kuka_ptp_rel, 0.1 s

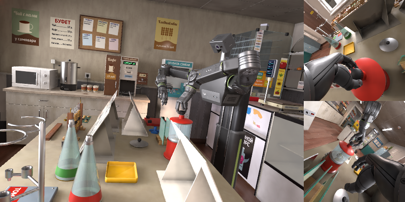R joints 103 58 -113 124 104 -25 -24, 433 -77 271, 11 24 -96, 23 94 26, 44, tips 13 10 104, 20 67 105, 5 68 105, -8 34 56, -18 33 50. L joints 123 46 -125 131 74 -69 98, 428 154 273, -21 -5 -98, -96 -20 21, 27, tips 12 -18 104, 20 -57 105, 5 -57 105, -8 -34 48, -18 -33 43. Torso joints 760. Base. Camera 1040 1118 508, -39 -90 -17, -92 38 11

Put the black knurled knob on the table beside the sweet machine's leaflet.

R: PTP_REL {A1 0.07, A2 0.01, A3 0.04, A4 0.02, A5 0.04, A6 -0.07, A7 0.04}
R: GRIP(44.1)
L: PTP_REL {A1 2.68, A2 -4.47, A3 -3.01, A4 -1.93, A5 5.65, A6 -0.26, A7 10.78}
L: GRIP(12.3)
L: SET_thumb({thumb_x 1.2, thumb_y -0.6, thumb_z 0.1})
L: SET_little({little_x -0.3, little_y -1.0, little_z -0.3})
